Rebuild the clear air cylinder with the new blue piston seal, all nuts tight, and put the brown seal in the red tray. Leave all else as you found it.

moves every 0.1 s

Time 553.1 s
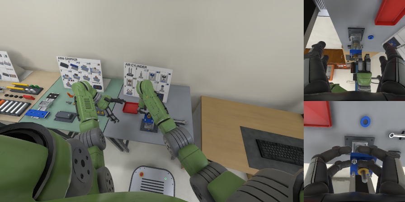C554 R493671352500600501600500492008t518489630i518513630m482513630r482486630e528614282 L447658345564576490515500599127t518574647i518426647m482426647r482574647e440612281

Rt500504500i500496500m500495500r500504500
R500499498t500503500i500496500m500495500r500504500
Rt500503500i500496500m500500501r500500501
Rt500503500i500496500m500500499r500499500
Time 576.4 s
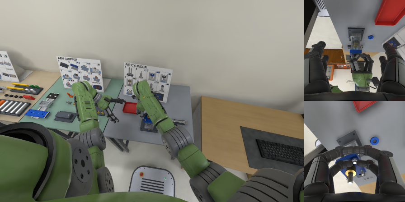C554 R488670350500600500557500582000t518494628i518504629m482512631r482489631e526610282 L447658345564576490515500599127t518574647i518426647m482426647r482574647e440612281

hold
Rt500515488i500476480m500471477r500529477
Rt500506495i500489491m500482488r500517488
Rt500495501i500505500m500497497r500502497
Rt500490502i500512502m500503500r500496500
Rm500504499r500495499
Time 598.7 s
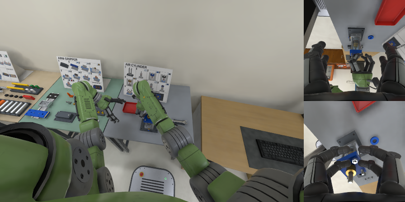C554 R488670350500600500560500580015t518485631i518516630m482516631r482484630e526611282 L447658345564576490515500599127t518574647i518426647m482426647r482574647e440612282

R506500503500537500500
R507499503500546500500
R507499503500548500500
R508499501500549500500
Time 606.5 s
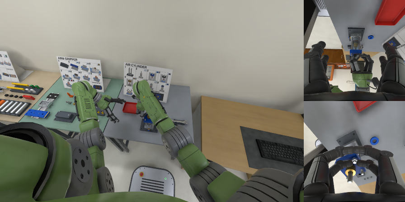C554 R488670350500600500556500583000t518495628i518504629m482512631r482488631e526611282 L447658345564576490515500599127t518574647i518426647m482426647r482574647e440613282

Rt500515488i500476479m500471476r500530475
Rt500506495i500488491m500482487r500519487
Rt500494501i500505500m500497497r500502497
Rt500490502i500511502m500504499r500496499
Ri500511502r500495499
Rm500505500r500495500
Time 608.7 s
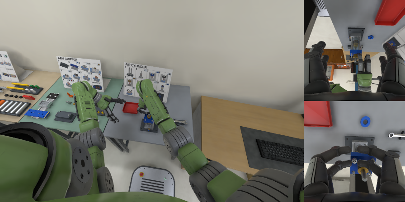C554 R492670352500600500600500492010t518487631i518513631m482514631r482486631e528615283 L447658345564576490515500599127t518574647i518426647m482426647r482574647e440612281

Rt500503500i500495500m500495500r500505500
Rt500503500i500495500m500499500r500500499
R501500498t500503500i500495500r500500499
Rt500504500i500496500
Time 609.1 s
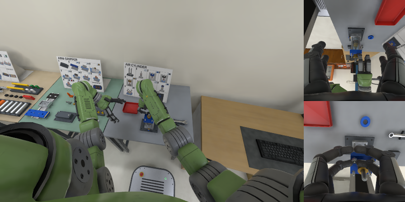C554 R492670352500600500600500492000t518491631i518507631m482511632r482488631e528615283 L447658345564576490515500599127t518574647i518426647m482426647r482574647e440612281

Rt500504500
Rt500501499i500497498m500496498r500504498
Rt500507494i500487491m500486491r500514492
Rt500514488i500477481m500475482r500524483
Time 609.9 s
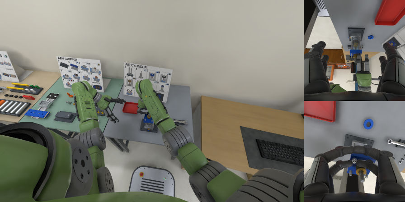C554 R492670352500600500599500510000t518494629i518504629m482511631r482488630e527614283 L447658345564576490515500599127t518574647i518426647m482426647r482574647e440612281

R493499496500452500500
R494498495500452501500
R495498494500452501500
R496499494500462500500
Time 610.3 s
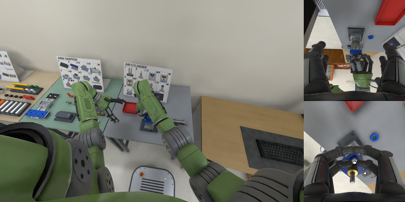C554 R489670350500600500565500576000t518494629i518504629m482511631r482488630e526612282 L447658345564576490515500599127t518574647i518426647m482426647r482574647e440612281

R499499496500480500500
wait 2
Rt500517486i500473476r500530475
Rt500511490i500481484m500475481r500524482
Rt500500498i500497496m500490493r500510494
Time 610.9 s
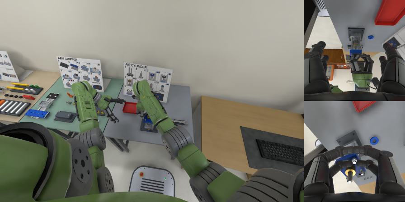C554 R488670350500600500557500582000t518494629i518504629m482511631r482488631e526611282 L447658345564576490515500599127t518574647i518426647m482426647r482574647e440612281

Rt500491501i500510501m500503499r500498499
Rt500491502i500512502m500504499r500496500
Rm500505499
Rm500503501
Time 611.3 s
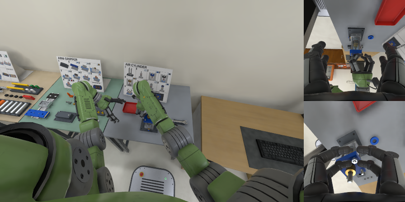C554 R488670350500600500557500582010t518486630i518512630m482514630r482486630e526611282 L447658345564576490515500599127t518574647i518426647m482426647r482574647e440612281

hold
R501499499500503500500
R503499501500519500500
R505499503501537500500
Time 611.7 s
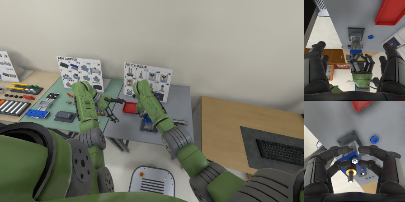C554 R489670350500600500565500576015t518484631i518515630m482516631r482484630e526611282 L447658345564576490515500599127t518574647i518426647m482426647r482574647e440612282

R507499504501547500500
R508499503500549500500
R508499501500548500500
R508499500500545500500
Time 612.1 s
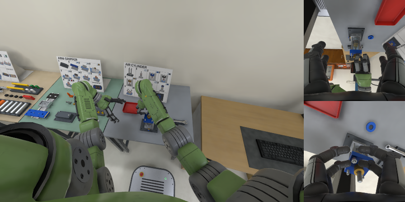C554 R491670352500600500598500518015t518484631i518515630m482516631r482484630e527614283 L447658345564576490515500599127t518574647i518426647m482426647r482574647e440612281

R505499499500529500500
R503500498500512500500
hold
hold
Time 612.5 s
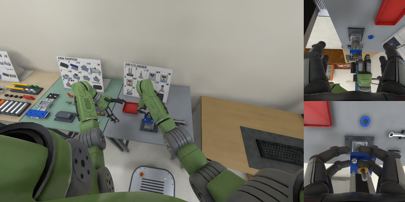C554 R493670352500600500600500491015t518484631i518515630m482516631r482484630e528615283 L447658345564576490515500599127t518574647i518426647m482426647r482574647e440612281

R500499499t500503500i500497500m500497500r500503500
Rt500506500i500495500m500495500r500505500
Rm500495500
Rt500504500i500495500m500495500r500505500
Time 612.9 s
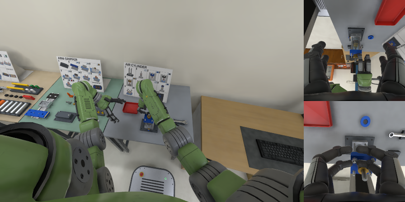C554 R492670352500600500600500492005t518490631i518511631m482512631r482488631e528615283 L447658345564576490515500599127t518574647i518426647m482426647r482574647e440612281

Rt500503500i500495500m500499500r500505500
Rt500503500i500495500r500501500
Rt500504500i500495500r500500499
Rt500504500m500499499
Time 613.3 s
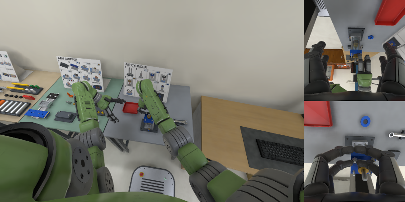C554 R492670352500600500600500492000t518493631i518507631m482512631r482489631e528615283 L447658345564576490515500599127t518574647i518426647m482426647r482574647e440612281

Rt500503497i500493495m500491495r500509495
Rt500510491i500483486m500480487r500520487
Rt500516485i500474476m500471477r500529477
Rt500518485i500473475m500469473r500532473
R501499499500497500500t500517486i500473477m500468473
R498499499500480500500
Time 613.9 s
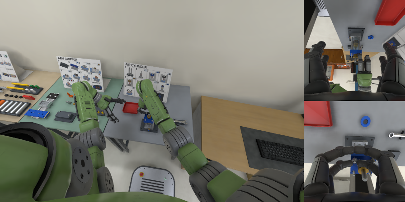C554 R492670352500600500600500493000t518495629i518505629m482512631r482489631e528614283 L447658345564576490515500599127t518574647i518426647m482426647r482574647e440612281

R495499498501463500500
R494499497501453500500
R494499496500452500500
R495499495499452500500
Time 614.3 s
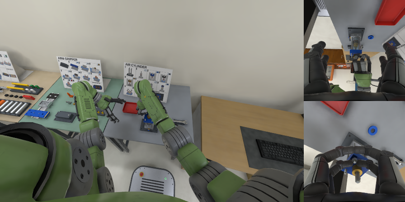C554 R490670351500600501586499551000t518495629i518505629m482512631r482489631e526612283 L447658345564576490515500599127t518574647i518426647m482426647r482574647e440612282

R496499494500455501500
R498499496500470501500
hold
R500499499
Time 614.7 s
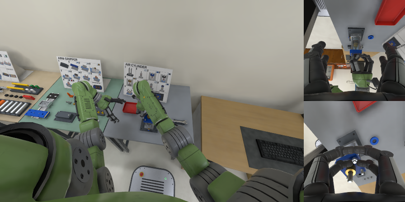C554 R488670350500600500557500582000t518495629i518505629m482512631r482489631e526611282 L447658345564576490515500599127t518574647i518426647m482426647r482574647e440612282

hold
Ri500474477m500469473
Rt500511491i500481485m500475481r500525481
Rt500499498i500497496m500490493r500510493
Rt500491502i500509502m500502499r500497499
Rt500491502i500511502m500504499r500495499
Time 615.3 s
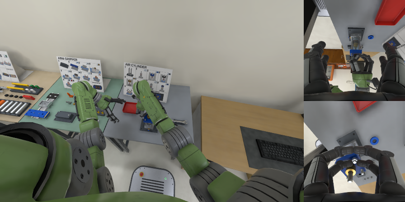C554 R488670350500600500557500582000t518492628i518505628m482512631r482489631e526611282 L447658345564576490515500599127t518574647i518426647m482426647r482574647e440612282

Rt500493502m500505499
Rm500503500
Rr500499500
R502499499500503500500
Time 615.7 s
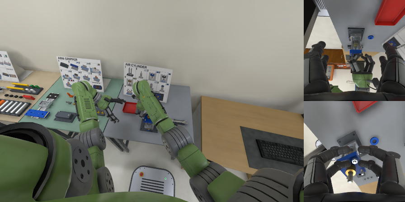C554 R488670350500600500557500582014t518485630i518515631m482516630r482484630e526611282 L447658345564576490515500599127t518574647i518426647m482426647r482574647e440612281

R504499501500519500500
R505499503500537500500
R507500503500547500500
R508499503500549500500
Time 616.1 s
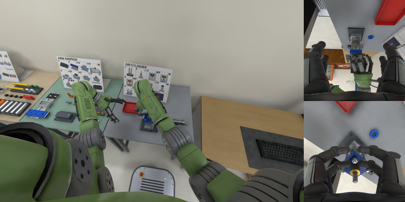C554 R490670351500600500586500550014t518485630i518515631m482516630r482484630e526612283 L447658345564576490515500599127t518574647i518426647m482426647r482574647e440612282

R509500501500549500500
R508499500500545500500
R505499499500529500500
hold
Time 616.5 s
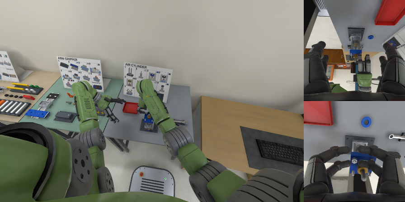C554 R492670352500600500600500493014t518485630i518515631m482516630r482484630e528615283 L447658345564576490515500599127t518574647i518426647m482426647r482574647e440612281

hold
hold
Rt500506500i500495500m500495500r500505500
hold
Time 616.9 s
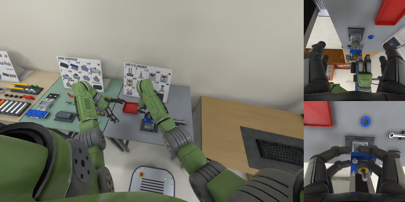C554 R492670352500600500600500492010t518487631i518513631m482514630r482486630e528614283 L447658345564576490515500599127t518574647i518426647m482426647r482574647e440612281

Ri500495500
Rt500503500i500495500m500495500r500505500
R501499498t500503500i500495500m500501500r500505500
Rt500503500i500495500m500501500
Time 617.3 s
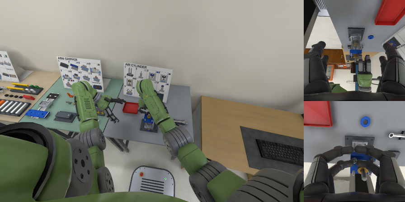C554 R492670352500600500600500492000t518492631i518508631m482512631r482490631e527614283 L447658345564576490515500599127t518574647i518426647m482426647r482574647e440612281

Rt500504500i500496500r500499500
Rt500501499i500497498m500496498r500503498
Rt500502497i500495496m500493497r500505497
Rt500503497i500493496m500492497r500508497
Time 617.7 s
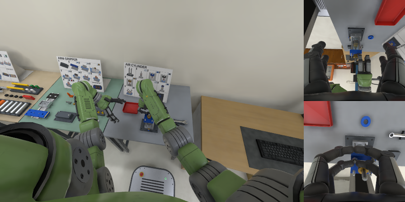C554 R492670352500600500600500492000t518493630i518505630m482510630r482491631e528615283 L447658345564576490515500599127t518574647i518426647m482426647r482574647e440612281

Rt500504497i500493496m500493497r500508496
Rt500504498i500492496m500492497r500509496
R500500499500490500500t500505497i500492495m500491495r500510494
R497500498501472500500i500491495m500490495r500511494
R495500498501457500500t500506496i500491494m500490494r500512493
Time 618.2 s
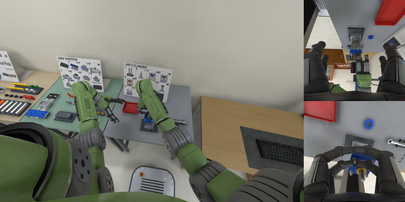C554 R491669352500600501598500518000t518493630i518505630m482510630r482492631e527614283 L448658345564576490515500599127t518574647i518426647m482426647r482574647e440612281

R494500496500452500500i500490494m500489494
R495500495500451500500t500507496i500489493m500488493r500513492
R496500494500451500500r500514492
R497500494500462500500t500508495i500488492m500487492r500515491
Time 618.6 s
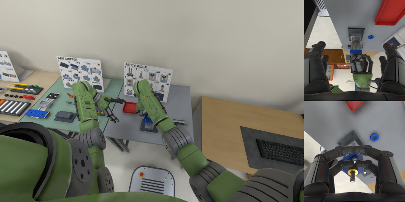C554 R489670350500600500570500571000t518494630i518504630m482510630r482491631e526611283 L448658345564576490515500599127t518574647i518426647m482426647r482574647e440613282

R499500497500480500500t500508495i500487492m500486491r500515490
Rt500509495i500487491m500485491r500516490
Rt500509494i500486490m500484490r500517489
Ri500485490
Rt500508495i500487492m500485491r500515490
Rt500501498i500497496m500493495r500507495
Rt500493501i500507500m500502499r500497499
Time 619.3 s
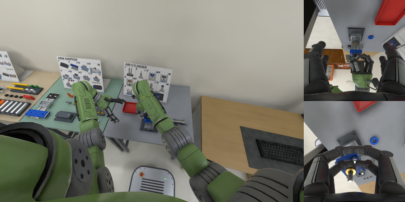C554 R488670350500600500556500583000t518494630i518504630m482510630r482491631e526611283 L447658345564576490515500599127t518574647i518426647m482426647r482574647e440613282

Rt500491501i500511501m500506500r500493500
R501500499m500507501r500492501
Rm500505501
Rr500496501
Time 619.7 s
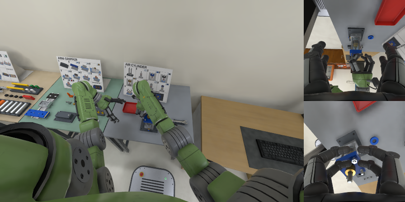C554 R488670350500600500557500582013t518485631i518514630m482515630r482486630e526611282 L447658345564576490515500599127t518574647i518426647m482426647r482574647e440612281

Rr500499500
R502499500500511500500r500501500
R504499502500529500500
R506499504500543501500
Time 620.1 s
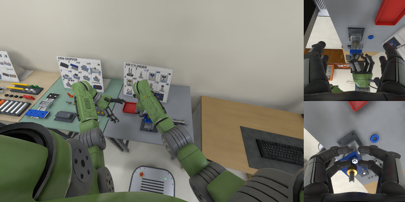C554 R489670350500600500571500571015t518484631i518515631m482516631r482484631e526612283 L447658345564576490515500599127t518574647i518426647m482426647r482574647e440613282

R507499503501548501500
R508499501500549500500
R509500500500549500500
R507499500500538500500
